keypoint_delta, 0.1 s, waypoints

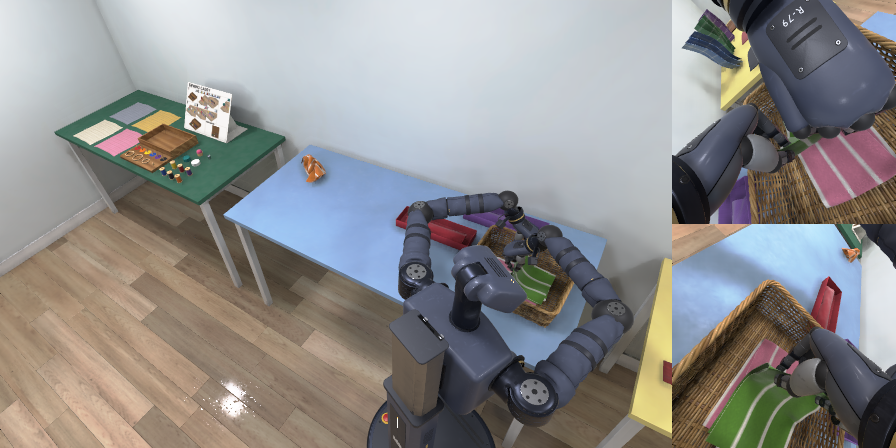R 530 1215 980, 15 99 -2, -79 13 59, 0, tips 13 36 125, 17 52 126, 7 45 63, -10 43 56, -22 42 51. L 589 1214 1059, -2 100 1, -80 -2 60, 0, tips 15 -36 125, 17 -52 126, 6 -45 63, -10 -43 56, -22 -42 51. Base. Camera 1336, -7 69 72, 99 10 0

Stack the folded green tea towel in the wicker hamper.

R488525509492501504492500504t504513496i502487495m500500500r500500500l501499501 L482527514501501498508499492t501486495i503514495m500500500r500500500l501501501 B500500500
